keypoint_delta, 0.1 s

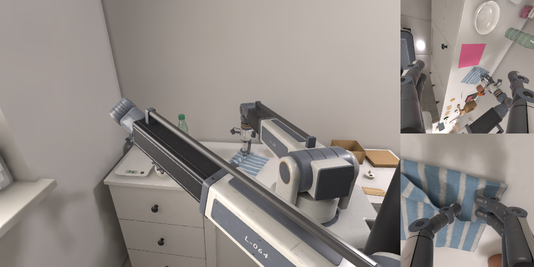R 205 661 1040, -1 100 -2, 34 2 94, 20, tips 0 -18 145, 12 19 146, -12 19 145. L -154 439 727, 29 83 47, -8 -47 88, 126, tips 0 75 145, 12 -74 147, -12 -74 147. Camera 1478, -2 46 89, 100 5 0

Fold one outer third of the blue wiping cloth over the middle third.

R499501497495500483506501516t500492500i500512501m500512501 L500500500
